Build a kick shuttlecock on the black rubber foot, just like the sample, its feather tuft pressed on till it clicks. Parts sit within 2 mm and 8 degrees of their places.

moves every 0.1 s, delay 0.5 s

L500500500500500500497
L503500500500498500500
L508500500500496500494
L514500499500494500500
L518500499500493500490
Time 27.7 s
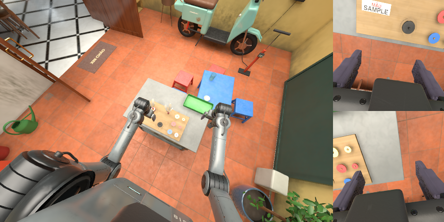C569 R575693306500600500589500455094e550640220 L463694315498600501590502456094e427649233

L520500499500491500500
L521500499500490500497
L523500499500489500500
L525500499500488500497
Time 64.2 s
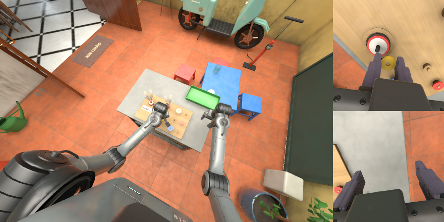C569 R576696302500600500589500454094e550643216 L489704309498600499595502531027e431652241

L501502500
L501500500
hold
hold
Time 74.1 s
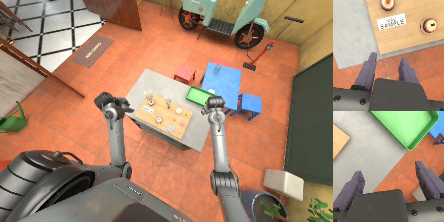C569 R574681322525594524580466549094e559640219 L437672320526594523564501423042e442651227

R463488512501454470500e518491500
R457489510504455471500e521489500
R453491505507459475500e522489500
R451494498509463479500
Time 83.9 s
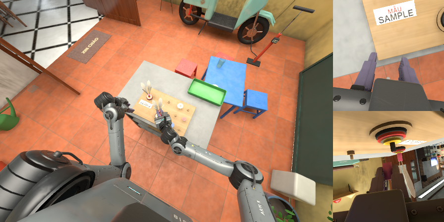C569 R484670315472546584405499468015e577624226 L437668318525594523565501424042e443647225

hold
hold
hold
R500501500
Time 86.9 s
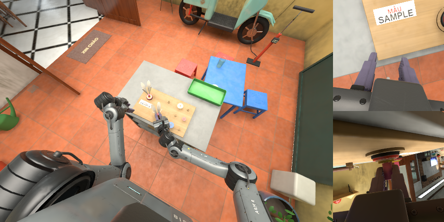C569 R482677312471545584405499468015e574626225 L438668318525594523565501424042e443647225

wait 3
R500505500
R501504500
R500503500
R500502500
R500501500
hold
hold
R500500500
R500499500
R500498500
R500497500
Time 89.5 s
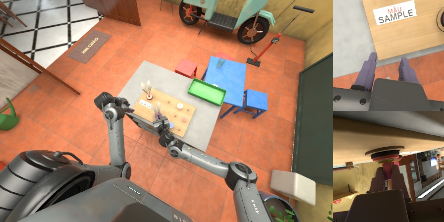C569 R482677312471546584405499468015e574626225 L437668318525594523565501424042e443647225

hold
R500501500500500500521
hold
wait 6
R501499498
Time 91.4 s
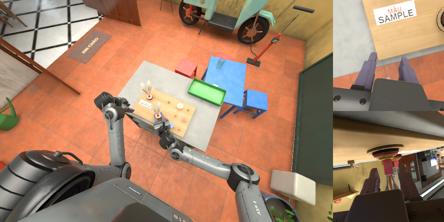C569 R483674308471546584405499468036e577626224 L437668318525594523565501424042e443647225

R505489484500500500510
R504489484
R504490485500500500510
R504491487
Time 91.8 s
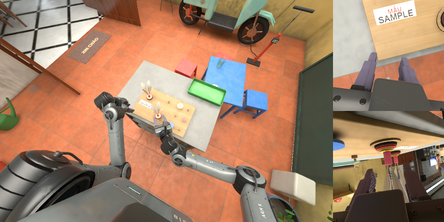C569 R486669301471546584405499468060e582625221 L437668318525594523565501424042e443647225

R504492489500501500511
R503493491
R501496494
R500498497
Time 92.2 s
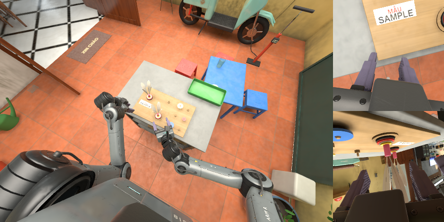C569 R488664294471546584405499468080e586624218 L437668318525594523565501424042e443647225

hold
hold
hold
hold
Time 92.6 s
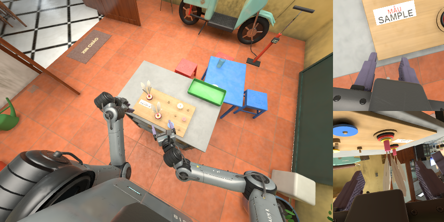C569 R489661289472546584405499469094e588623217 L437668318525594523565501424042e443647225

hold
hold
hold
hold
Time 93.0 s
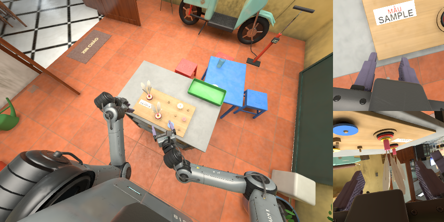C569 R490661289472546584405499469094e588624217 L437668318525594523565501424042e443647225

hold
hold
hold
hold
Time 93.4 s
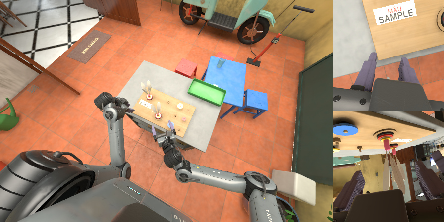C569 R490661289472546584405499469094e588624217 L437668318525594523565501424042e443647225

hold
hold
hold
hold
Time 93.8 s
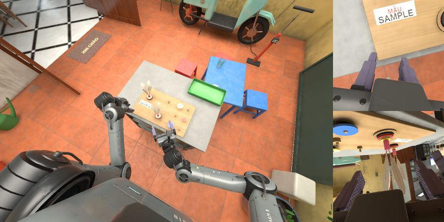C569 R490661289472546584405499469094e588624217 L437668318525594523565501424042e443647225

done
